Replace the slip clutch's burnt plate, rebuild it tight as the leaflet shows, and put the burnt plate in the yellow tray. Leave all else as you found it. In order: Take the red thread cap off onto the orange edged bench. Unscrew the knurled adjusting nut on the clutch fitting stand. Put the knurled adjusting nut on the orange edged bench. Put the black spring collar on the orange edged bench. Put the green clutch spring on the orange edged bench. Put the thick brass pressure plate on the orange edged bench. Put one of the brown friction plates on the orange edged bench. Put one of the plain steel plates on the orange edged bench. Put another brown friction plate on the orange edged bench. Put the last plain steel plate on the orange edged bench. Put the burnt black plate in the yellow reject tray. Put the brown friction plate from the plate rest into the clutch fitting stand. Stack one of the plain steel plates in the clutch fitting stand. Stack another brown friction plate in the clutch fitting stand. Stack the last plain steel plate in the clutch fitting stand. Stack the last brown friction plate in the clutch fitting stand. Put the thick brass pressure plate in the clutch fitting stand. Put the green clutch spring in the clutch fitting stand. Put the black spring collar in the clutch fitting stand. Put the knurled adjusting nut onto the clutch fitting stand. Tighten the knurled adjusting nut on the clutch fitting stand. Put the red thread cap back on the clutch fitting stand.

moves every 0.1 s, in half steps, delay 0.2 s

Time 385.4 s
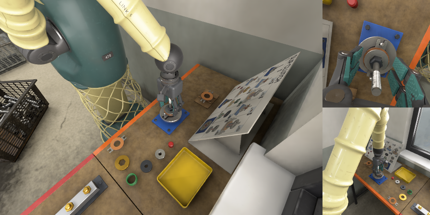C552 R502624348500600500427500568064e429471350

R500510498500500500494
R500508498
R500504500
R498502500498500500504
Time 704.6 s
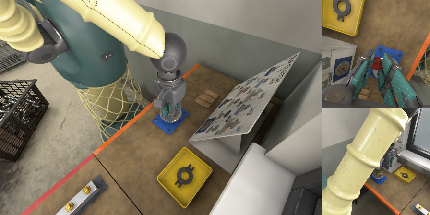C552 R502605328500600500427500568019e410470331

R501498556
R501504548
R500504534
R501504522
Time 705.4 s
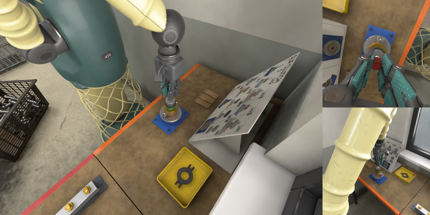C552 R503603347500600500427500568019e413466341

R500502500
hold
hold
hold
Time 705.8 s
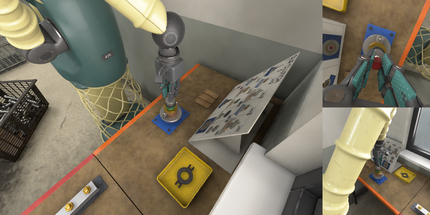C552 R503604347500600500427500568019e413466341

R500500502
R500502504
R498504504
hold
R500502500
R500502500
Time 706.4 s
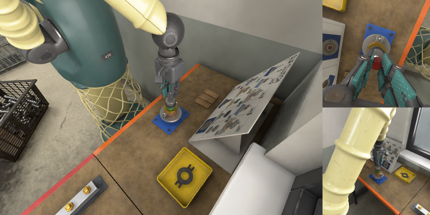C552 R502605348500600500427500568019e414466342

R500504500
R502504502
hold
R500502500
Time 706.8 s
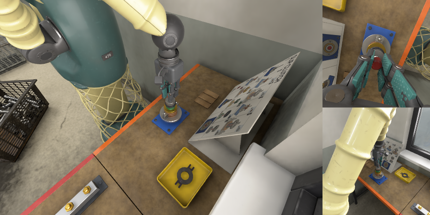C552 R503605348500600500427500568019e414466342

R500504500
R500504500
R500504500
hold
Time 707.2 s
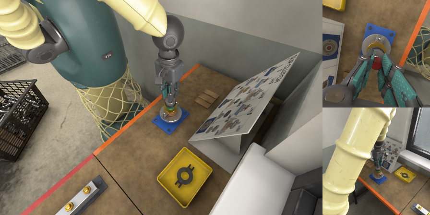C552 R503606348500600500427500568019e415466342

hold
R500500500
R500502500
hold
R500502500
R500502500
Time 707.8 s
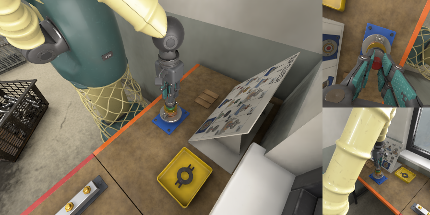C552 R503607348500600500427500568019e415467341

R500502500
R500502500
R500502500
R500502500
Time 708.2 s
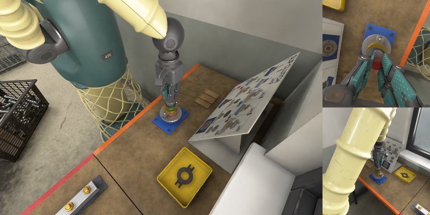C552 R503607348500600500427500568019e415467341

hold
R500504500
hold
R500500500
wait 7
R500502500
R500504502
hold
hold
hold
R502506500
R502508500
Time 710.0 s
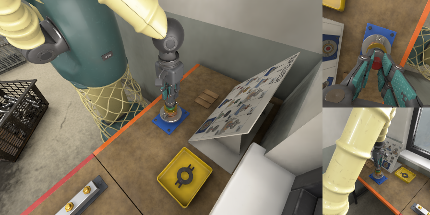C552 R503607348500600500427500568019e416467342

hold
R500510500
R502510500
hold
R502512500
R502514500
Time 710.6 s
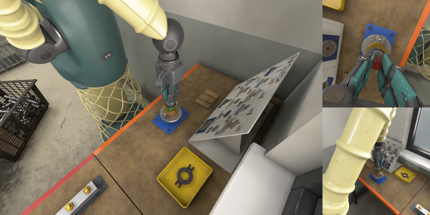C552 R503608348500600500427500568019e416467341

hold
hold
R502516502
hold
R502518502
hold
R502520502
hold
R502502500
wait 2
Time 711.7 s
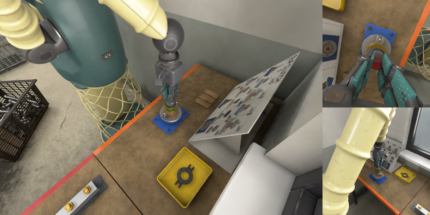C552 R503608348500600500427500568019e416467342

hold
hold
hold
R502502502
hold
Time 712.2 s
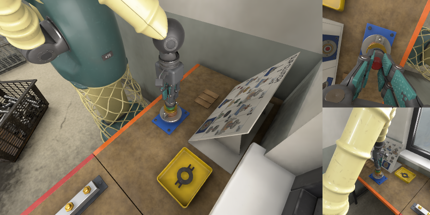C552 R503608348500600500427500568019e416467341

R502500502
hold
R500500502
hold
R502500502
hold
hold
R502498502
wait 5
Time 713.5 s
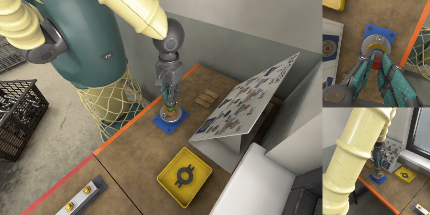C552 R503608348500600500427500568019e416467342

hold
hold
hold
R502498502500500500526
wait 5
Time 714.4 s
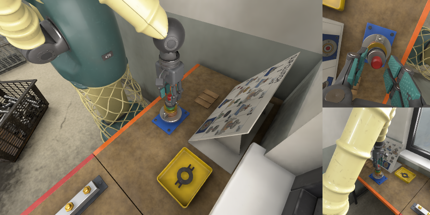C552 R503607348500600500427500568045e416467342

R500498500
R500492500
R500482500500500500505
R500472502
R500466502500500500507
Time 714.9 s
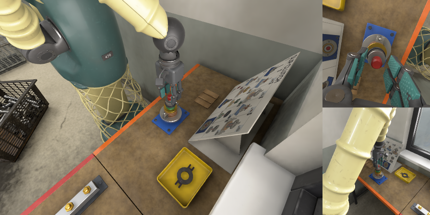C552 R503606348500600500427500568045e415466342

R500460500
R500458504500500500505
R499458514
R501458524500500500506
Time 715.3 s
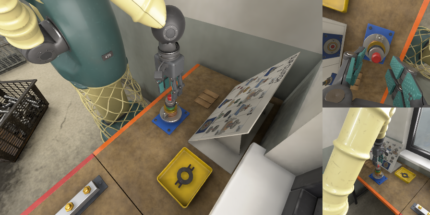C552 R503599348500600500427500568053e411464342

R502456534
R503458544500500500505
R503462550
R503468558500500500503
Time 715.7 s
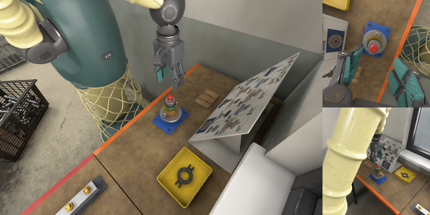C552 R503589354500600500427500568068e406460348

R504472568
R504478574500500500503
R506480572
R504482568502500500503
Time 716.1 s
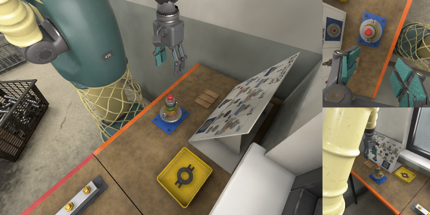C552 R504583366500600500427500568073e405457354

R502482564
R501486554
R502492538
R503498522
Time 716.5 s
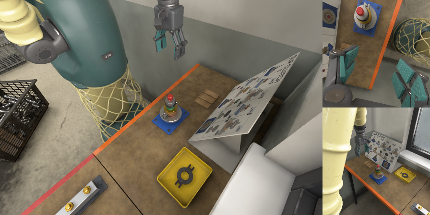C552 R504578382501600500427501568080e406454364

R502500508
hold
hold
hold
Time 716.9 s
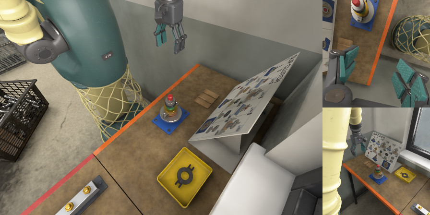C552 R505577387500600500427500568080e406454366

hold
hold
hold
hold
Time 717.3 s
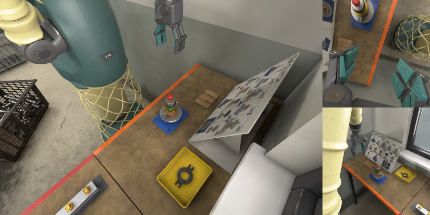C552 R505577387501600500427500568080e406454365

hold
hold
hold
hold
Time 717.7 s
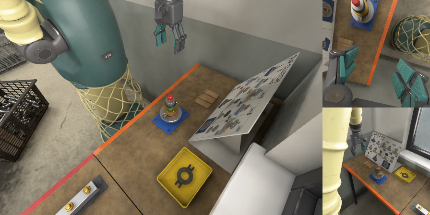C552 R505577387501600500427500568080e406454365

done
